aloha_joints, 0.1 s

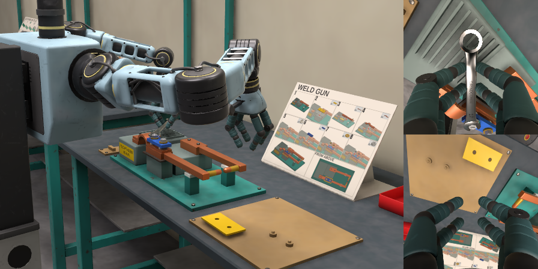R joints 136 89 -127 126 -88 87 113, 400 -336 219, 17 5 -98, -26 97 0, 21, tips 19 -18 131, 19 19 131, -19 19 131, -19 -19 131. L joints 98 42 -109 84 -81 76 -12, 539 220 125, 0 -3 -100, 61 -79 2, 10, tips 19 13 130, 19 -13 130, -19 -13 130, -19 14 131. Torso joints 764. Base. Camera -524 -1289 611, 60 75 -27, 78 -63 1
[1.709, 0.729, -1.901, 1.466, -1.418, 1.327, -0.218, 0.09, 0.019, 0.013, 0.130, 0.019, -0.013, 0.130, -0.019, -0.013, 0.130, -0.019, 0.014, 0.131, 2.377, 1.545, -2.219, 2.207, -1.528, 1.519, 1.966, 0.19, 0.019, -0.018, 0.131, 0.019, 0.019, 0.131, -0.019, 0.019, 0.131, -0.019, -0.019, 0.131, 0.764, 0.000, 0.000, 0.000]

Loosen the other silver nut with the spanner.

[1.750, 0.905, -1.932, 1.666, -1.454, 1.323, 0.181, 0.00, 0.019, -0.002, 0.123, 0.019, 0.013, 0.116, -0.019, 0.013, 0.115, -0.019, -0.016, 0.114, 2.376, 1.544, -2.220, 2.206, -1.529, 1.519, 1.967, 0.19, 0.019, -0.018, 0.131, 0.019, 0.019, 0.131, -0.019, 0.019, 0.131, -0.019, -0.019, 0.131, 0.764, 0.000, 0.000, 0.000]
